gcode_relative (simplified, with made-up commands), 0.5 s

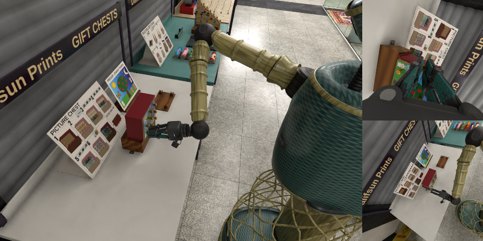R 721 -179 180, 94 -18 -28, 28 0 96, 9. Base. Camera 621 647 987, -3 -75 -66, -100 0 5

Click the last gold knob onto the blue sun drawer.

G91 G1 X-9.8 Y-46.9 Z20.6 A0.3 B-13.4 C-2.0 S0.0
